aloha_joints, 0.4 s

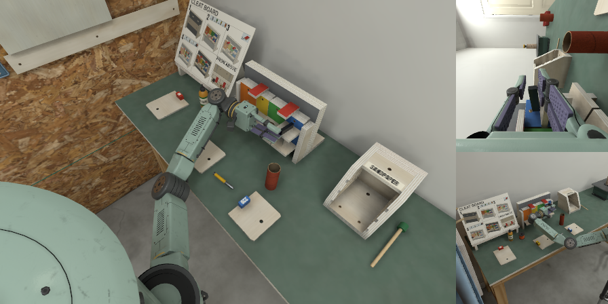R joints -56 70 53 62 34 100 160, 768 103 184, -5 -100 -1, 0 1 -100, 23. Torso joints 606. Base. Camera 263 -135 784, 46 40 -79, 63 -78 -3
[-0.981, 1.227, 0.922, 1.075, 0.588, 1.751, 2.786, 0.19, 0.606, 0.000, 0.000, 0.000]

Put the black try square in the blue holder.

[-1.002, 1.216, 0.950, 1.089, 0.578, 1.751, 2.806, 0.19, 0.606, 0.000, 0.000, 0.000]
